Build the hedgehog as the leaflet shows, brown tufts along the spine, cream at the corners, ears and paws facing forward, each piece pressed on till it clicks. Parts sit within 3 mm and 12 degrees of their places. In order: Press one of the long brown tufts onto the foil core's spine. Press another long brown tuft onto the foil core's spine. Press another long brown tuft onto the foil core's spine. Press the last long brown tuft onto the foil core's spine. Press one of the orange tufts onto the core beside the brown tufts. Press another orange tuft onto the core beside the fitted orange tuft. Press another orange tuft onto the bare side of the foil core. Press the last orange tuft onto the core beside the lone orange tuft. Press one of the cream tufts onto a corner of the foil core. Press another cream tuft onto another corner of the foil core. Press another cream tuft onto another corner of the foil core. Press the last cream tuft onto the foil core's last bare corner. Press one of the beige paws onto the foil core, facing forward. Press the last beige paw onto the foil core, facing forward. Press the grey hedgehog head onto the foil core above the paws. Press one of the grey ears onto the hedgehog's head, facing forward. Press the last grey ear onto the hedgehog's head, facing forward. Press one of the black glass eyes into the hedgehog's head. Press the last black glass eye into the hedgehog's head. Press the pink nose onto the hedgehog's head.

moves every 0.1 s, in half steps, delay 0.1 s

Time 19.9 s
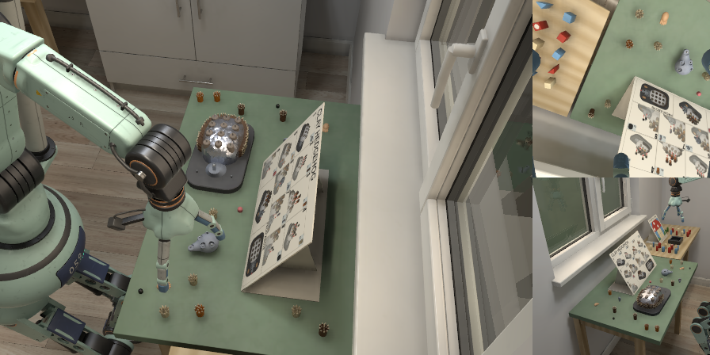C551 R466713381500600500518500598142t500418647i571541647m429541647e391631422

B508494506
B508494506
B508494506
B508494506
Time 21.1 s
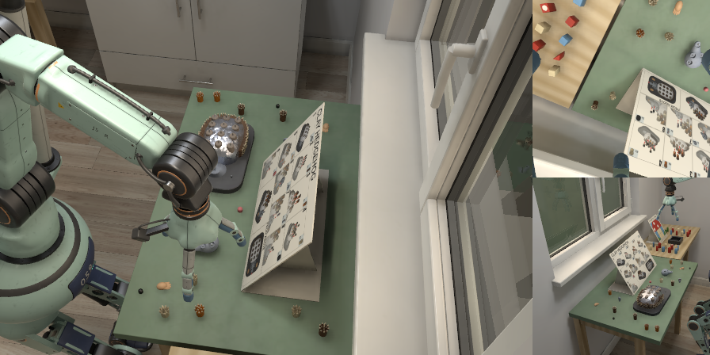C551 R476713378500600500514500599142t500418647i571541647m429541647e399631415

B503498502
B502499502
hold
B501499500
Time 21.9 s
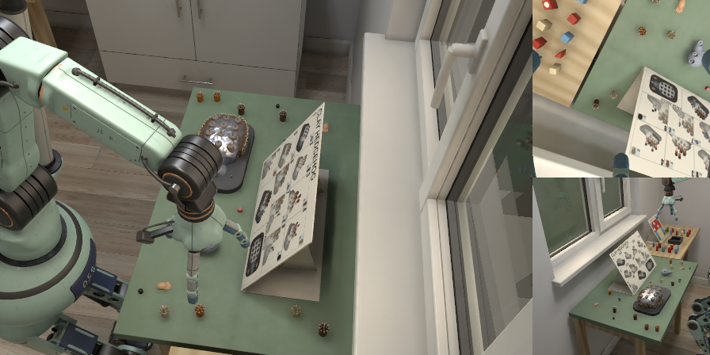C551 R477713377500600500513500599142t500418647i571541647m429541647e400631414

hold
hold
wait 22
R499504506t500505500i496498500m504498500
R496510517t500511500i491495500m509495500
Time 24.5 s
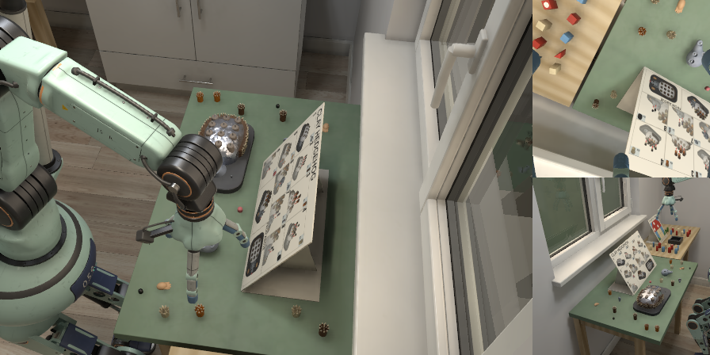C551 R477713377500600500513500599142t500420647i570540647m430540647e400631414

R491520529500502500500t500505501i495497502m505497502
R489530543t500512503i483490504m517490504
R482538558500502500500t500506499i493496499m507496499
R477544569t500506498
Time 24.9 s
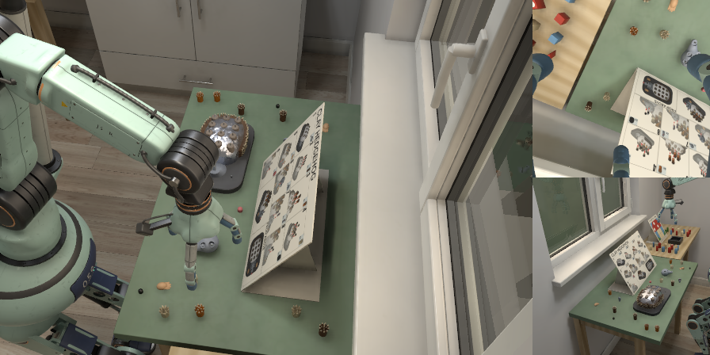C551 R474719387500600500515500599113t500433649i555532650m445532650e396630416

R476546575t500504498i498499497m502499497
R476548581502502500500t500506500i493496499m507496499
R478548579t500508500i491495500m509495500
R478548577502502500500t500509500i490494500m510494500
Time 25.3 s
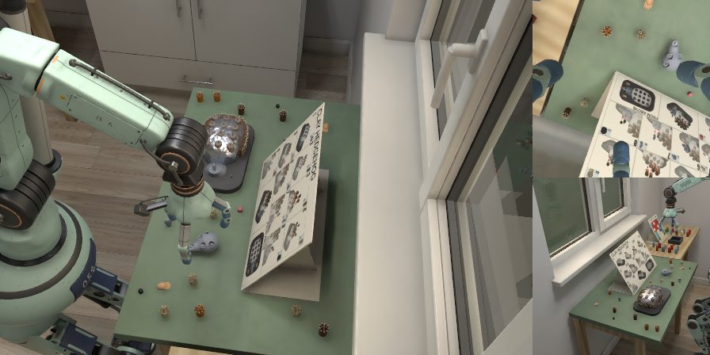C551 R469730404500600499516501599100t500440647i549529647m450529647e391630417

R480548577t500508500i491495500m509495500
R482548576502502500500t500507500i492496500m508496500
R480546575t500506500i496498500m504498500
R476546573502502500500t500507500i492495500m508495500
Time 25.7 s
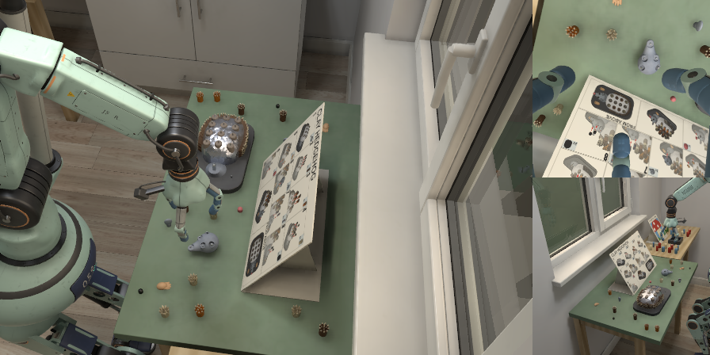C551 R464740421500600500517500599080t500449647i540524647m460523647e392630416

R474548575t500511500i490494500m510494500
R476548575502502500500t500512500i490494500m510494500
R476550575t500512500i495497500m505497500
R478550575502502502500t500505500i497498500m503498500
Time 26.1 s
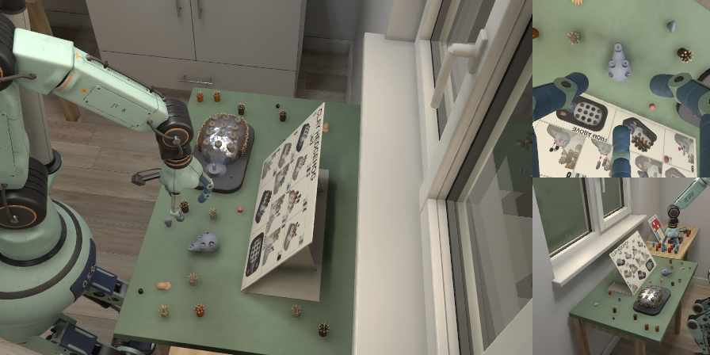C551 R459751438500600499518501598055t500463647i530518647m470518647e397631417

R478550577502504502500t500503499i495497499m505497499
R478550573t500507498i490494497m510494497
R480542562t500502500i500500499m500500499
R485532550502502500500i503502501m497502501
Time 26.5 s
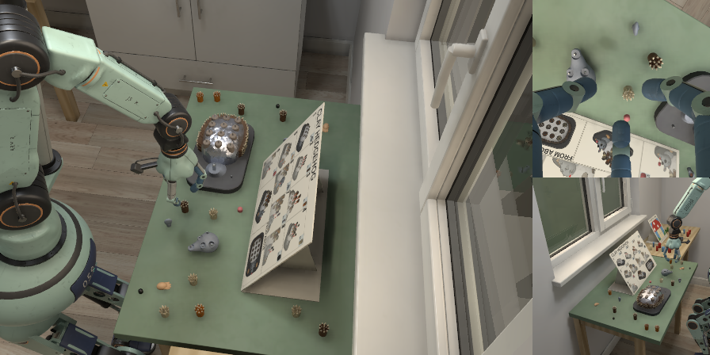C551 R454762453500600499520501598041t500469646i524514645m476514645e406633423

R492522535
R496512519
R499506508
hold
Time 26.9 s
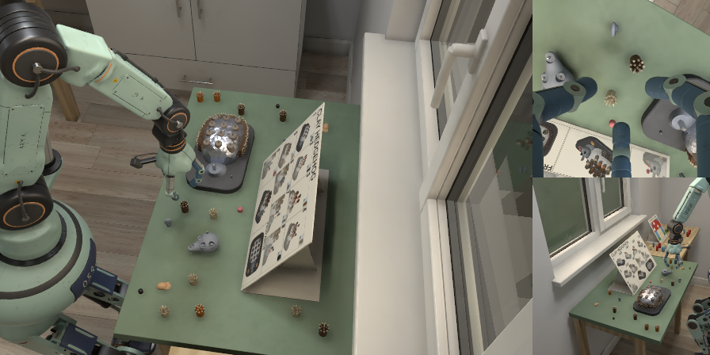C551 R452765458500600500521500598049t500467647i528516647m472516647e409634426

hold
hold
R500504502
R500508504t500501500i498499500m502499500
R501518506i499499500m501499500
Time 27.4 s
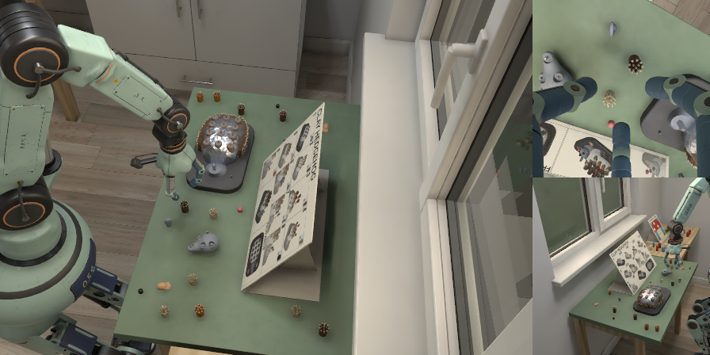C551 R453766459500600500521500598049t500468647i528516647m472516647e410635426

R499526508
R497536512t500501500
R497546514i499499500m501499500
R499548514t500504499i494497498m506497498
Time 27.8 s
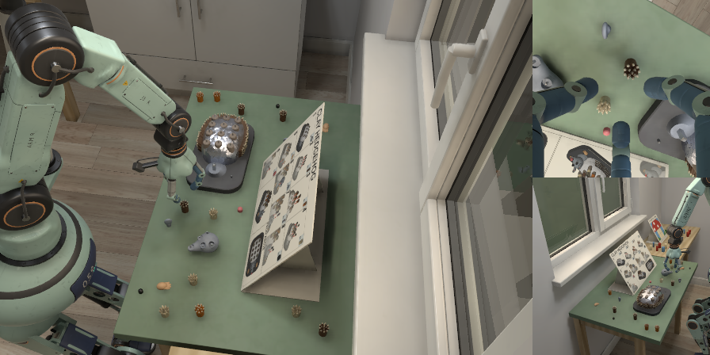C551 R452774461500600500521500598046t500469646i527515647m473515647e417638431

R499544514t500501500i499500500m501500500
R499538512500500498500
R499530510
R499522508
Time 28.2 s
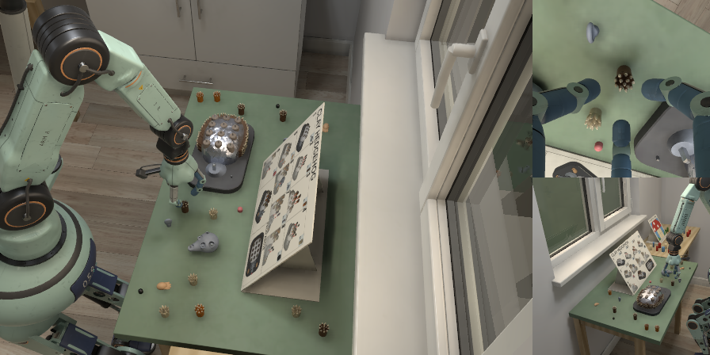C551 R452783464500600500521500598043t500470646i526515647m474515647e423643436

R498512504
R500506502
hold
R500500500
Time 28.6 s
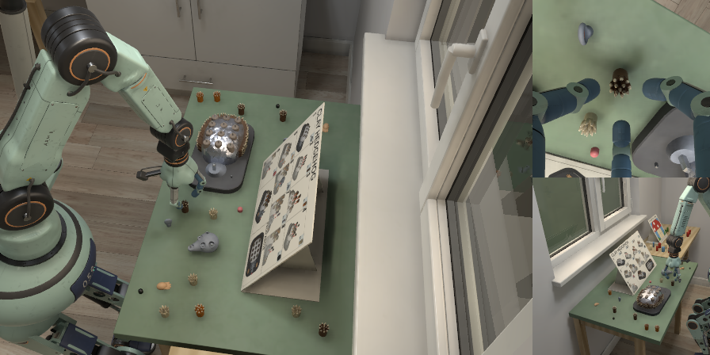C551 R452784465500600500521500598044t500470646i526515647m474515647e425644438

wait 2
R500504500
R500512500
R502524500
R502534500500502500500
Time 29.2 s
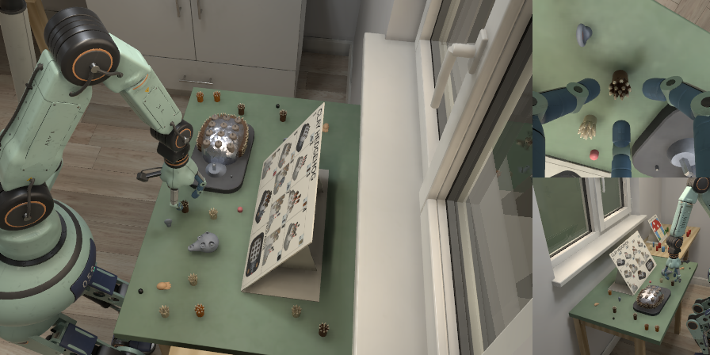C551 R452787465500600500521500598044t500470646i526515647m474515647e427645439

R502538500
R502536498500500500500
R500526498
R498516500
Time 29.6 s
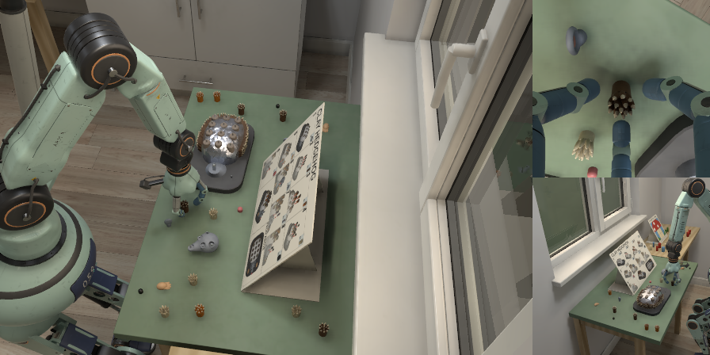C551 R452795464500600500522500598044t500470646i526515647m474515647e433650442

R498508500
R500502500
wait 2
Rt500505500i496497500m504497500
hold
